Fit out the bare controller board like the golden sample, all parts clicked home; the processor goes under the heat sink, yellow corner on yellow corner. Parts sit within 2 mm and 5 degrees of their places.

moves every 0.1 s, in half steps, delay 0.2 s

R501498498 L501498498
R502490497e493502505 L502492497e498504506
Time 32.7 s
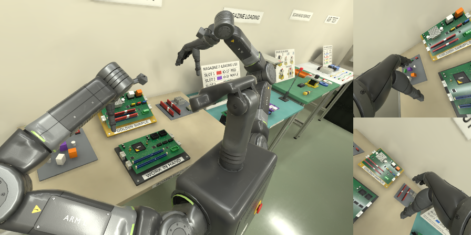C536 R526572443500600500426500568096t515488623i521606624m504606625r487607622l472604602e608567442 L457603375500600500574500433096t515512623i521394624m504394625r487393622l472396602e442579291

R505476494502500501500e486500512 L504476495502500501500e496506512
R505458494e480488512 L504458495e496498515
R505446494e477476510 L504444495e501488518
R504438495e475468506 L504438495e504480521
R501440496e480464502 L501440498e505476517
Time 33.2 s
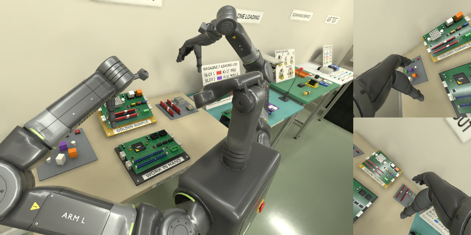C536 R527565442499600500426499568096t515488623i521606624m504606625r487607622l472604602e605565444 L458596375500600501574501433096t515512623i521394624m504394625r487393622l472396602e441579293

R498448499e488462499 L500448500e507472511
R498454499e491464498 L500456500e507474508
R500456500e491466498 L500456500e505476509
R500458500e493468499 L498460499e505478509
R499462502e492470501 L498462499e504482511
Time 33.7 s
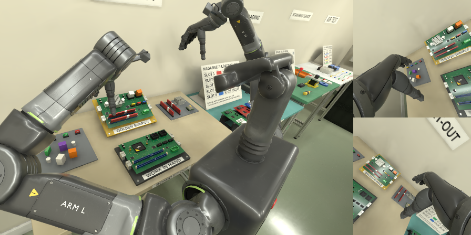C536 R527552442500600500426500568096t515488623i521606624m504606625r487607622l472604602e601556444 L458583375500600501574501433096t515512623i521394624m504394625r487393622l472396602e443572296

R497466500e493470502 L500468500e504486511
R497480500e492484504 L500480500e500502516
R498496499e492498504 L498496499498500499500e500512513
R500502500498500499500
hold
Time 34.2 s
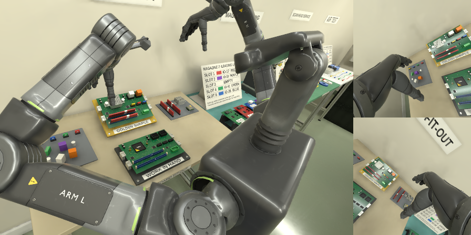C536 R526547443500600500426500568096t515488623i521606624m504606625r487607622l472604602e600551444 L457578375500600500574500433096t515512623i521394624m504394625r487393622l472396602e444571299

hold
hold
B499501502
B496504513
B492509530
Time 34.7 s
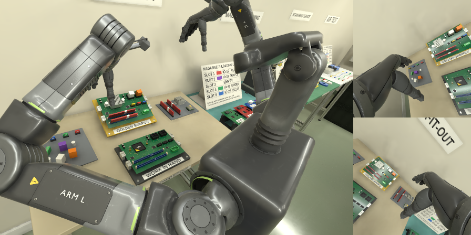C536 R526547443500600499426501567096t515488623i521606624m504606625r487607622l472604602e599551444 L457578375500600500574500433096t515512623i521394624m504394625r487393622l472396602e444571299

B489513543
B488514544
B491511532
hold
hold
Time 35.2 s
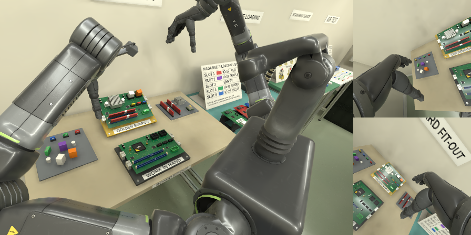C536 R511546428500600500418500558096t515488623i521606624m504606625r487607622l472604602e584551440 L451578352501600500582500442096t515512623i521394624m504394625r487393622l472396602e448571277

hold
hold
hold
hold
hold
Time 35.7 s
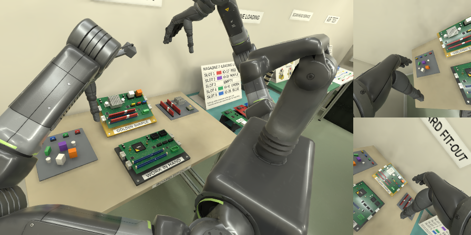C536 R511547430500600499418501558096t515488623i521606624m504606625r487607622l472604602e584551440 L451578354500600500582499442096t515512623i521394624m504394625r487393622l472396602e448571277

hold
hold
hold
Ri499500500m500496500
Ri497500500m500476497r500484501l500495502
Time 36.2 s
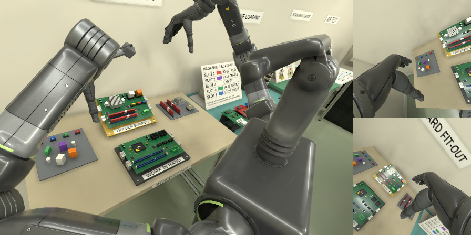C536 R511547430500600499418501558096t515488623i521606624m504606625r487607622l472604602e584551440 L451578354500600500582500442096t515512623i521394624m504394625r487393622l472396602e448571277

Ri496500500m501449480r500456492l502471507
Ri495500500m502444456r502437465l506442491
Rm502465456r503451448l507441464
Rm501487472r502477457l505466455
Rl501492467
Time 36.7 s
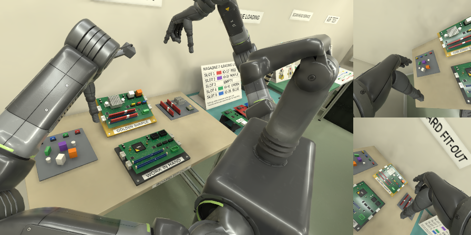C536 R511547429500600499418501558072t515488623i516605624m506546587r489543591l477547595e584551440 L451578353500600500582500442096t515512623i521394624m504394625r487393622l472396602e448571277

Rm500499495l500501486
Rr500500498
Rr500501496l501500497
hold
R499502494496500502500r500500498l500500499
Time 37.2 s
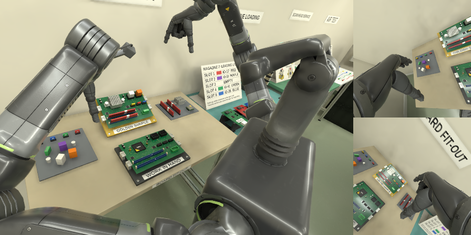C536 R511547429500600499418501558072t515488623i515605624m506544575r490539568l479539561e584551440 L451578353500600500582500442096t515512623i521394624m504394625r487393622l472396602e448571277

R495506491490500503500r500500499
R490514487482498506500
R484520482474498507500
R480526477464498510500e509528512
R478526470456500511500e511528511
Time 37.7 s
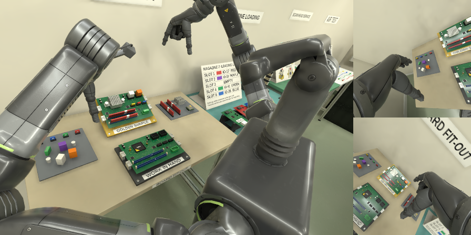C536 R509550427497599489418504557072t515488623i515605624m506544574r490540566l479539560e584554441 L451578353500600500582500443096t515512623i521394624m504394625r487393622l472396602e448571277

R477526464446502514500e517534514
R478524460436504513500e519542515
R478518457426508513500e519546515
R479508458417512511500e522552514
R481496462407516508500e525558514
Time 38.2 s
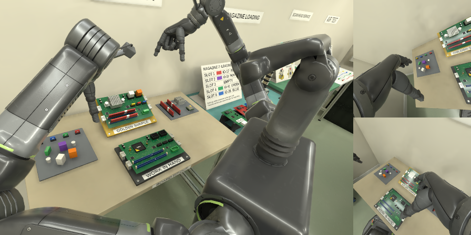C536 R503555417487582445418522552072t515488623i515605624m506544574r490540566l479539560e587563444 L451578353500600500582500442096t515512623i521394624m504394625r487393622l472396602e448571277

R485484470397520505500e531560512
R488472486389522499500e534556509
R492462507380526495500
R493452532371528490500
R493452561366530484500
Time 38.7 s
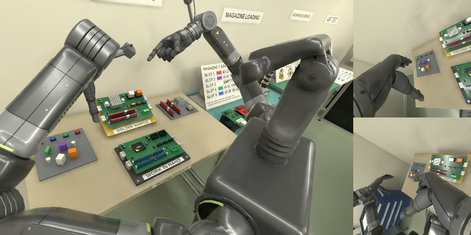C536 R498548410471511405425559530072t515488623i515605624m506544574r490540566l479539560e595576447 L451578353500600500582500443096t515512623i521394624m504394625r487393622l472396602e448571276

R494458592361530480500
R498470623355530478500
R502492649350530474500
R511518671346530473500
R519550680344530475500
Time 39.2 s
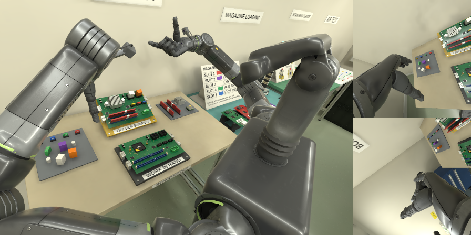C536 R496537437444427460437569463072t515488623i515605624m506544574r490540566l479539560e607588446 L451578354500600500582500442096t515512623i521394624m504394625r487393622l472396602e448571276

R528584685343530476500
R540616679344532479500
R554640664347534482500
R567658641350538484500
R578666617356542489500
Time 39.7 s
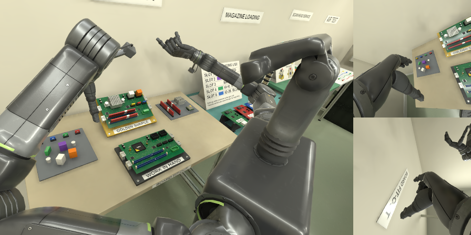C536 R503561485434461565430500429072t515488623i515605624m506544574r490540566l479539560e622591441 L451578354500600500582500442096t515512623i521394624m504394625r487393622l472396602e448571276

R587668591364548492500
R593664566371552493500
R594644543385552494500
R591624523398552494500
R582602506411550491500
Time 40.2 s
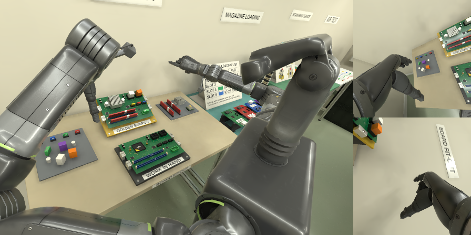C536 R525605508465555576411455492072t515488623i515605624m506544574r490540566l479539560e632589437 L451578354500600500582500442096t515512623i521394624m504394625r487393622l472396602e448571276

R570578491423544491500
R562562482433538491500
R553546478443532491500
R543534475452528493500
R534524473458524492500
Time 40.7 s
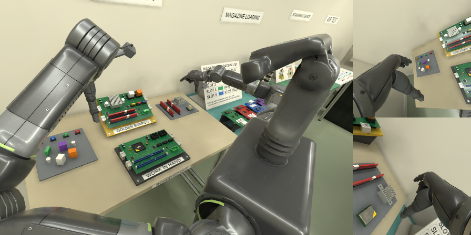C536 R543626505491594534417474549072t515488623i515605624m506544574r490540566l479539560e634586436 L451578354500600500582500442096t515512623i521394624m504394625r487393622l472396602e448571276

R528518474465518493500
R521512476471514495500
R519508479475510496500
R512502484481508498500
R507500488488504499500
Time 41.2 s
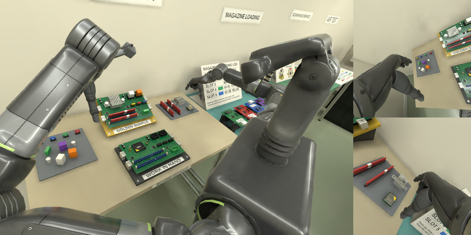C536 R550632499499600506425495566072t515488623i515605624m506544574r490540566l479539560e634586436 L451578354500600500582500443096t515512623i521394624m504394625r487393622l472396602e448571276

R503498492494502498500
hold
hold
hold
R500498497
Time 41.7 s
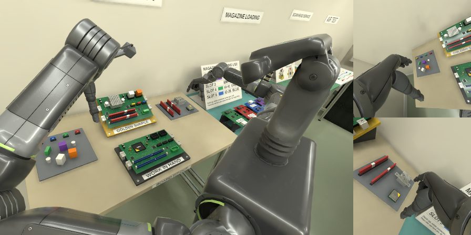C536 R552632497500600500426500567072t515488623i515605624m506544574r490540566l478539560e634586436 L451578354500600500582500443096t515512623i521394624m504394625r487393622l472396602e448571276

hold
R499496494
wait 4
R500502497t500501500i500495501
R500508497t500506502i500488502
R500512497t500511501i500483497
R501514498t500514501i500486494
